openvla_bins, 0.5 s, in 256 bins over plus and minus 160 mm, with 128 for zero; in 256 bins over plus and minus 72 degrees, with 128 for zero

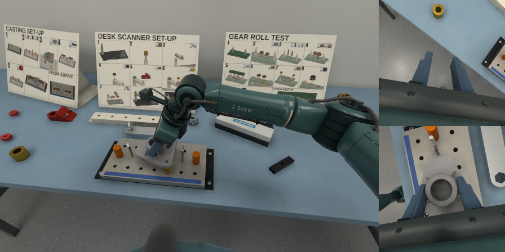R -100 53 526, -50 60 63, 11 -67 73, 50. L -460 44 322, -16 32 93, 95 -22 24, 32. Base. Camera 482, 0 -74 -67

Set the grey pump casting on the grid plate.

127 130 130 128 128 128 92 128 128 128 128 128 128 75 128 128 128
